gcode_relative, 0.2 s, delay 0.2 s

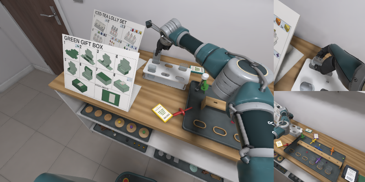R 770 57 1018, 4 26 -97, 98 -18 -1, 23, tips 15 26 124, 24 63 126, 6 64 125, -10 43 56, -22 42 51. Base. Head 15 52. Camera 128 17 1446, 59 16 -79, 25 -97 0

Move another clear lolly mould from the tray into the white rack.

G91 G1 X-0.2 Y-0.2 Z-7.9 A0.0 B0.0 C0.0 S8.6
